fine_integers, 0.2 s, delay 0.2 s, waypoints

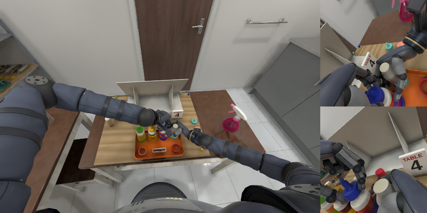R 449 -70 89, 3 93 -36, 100 -3 0, 34, tips 15 15 124, 21 66 126, 4 64 126, -13 58 122, -28 59 109. L 443 -54 142, 0 1 -100, -72 70 1, 27, tips 16 -24 124, 23 -65 125, 5 -66 125, -10 -43 56, -22 -42 51. Base. Camera 126 -7 701, 63 -6 -77, -9 -100 0
44878,-6995,8905,-14950,-14557,-10320,3422,1500,1546,12448,2125,6566,12613,373,6372,12576,-1275,5787,12207,-2809,5919,10910,44304,-5438,14157,-12204,28896,129,2710,1574,-2370,12443,2347,-6529,12511,529,-6631,12517,-1014,-4254,5602,-2184,-4172,5125,0,0,0

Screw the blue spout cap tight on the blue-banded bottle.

44870,-6780,8921,-14913,-14551,-10331,2016,1702,4612,11699,2010,4703,11938,413,5478,12208,-1176,5541,12101,-2832,5846,10900,44303,-5552,14039,-4048,31177,14,1260,1743,-5289,11447,2160,-5090,12055,521,-5207,11949,-967,-4139,5692,-2121,-4112,5171,11,-2,6
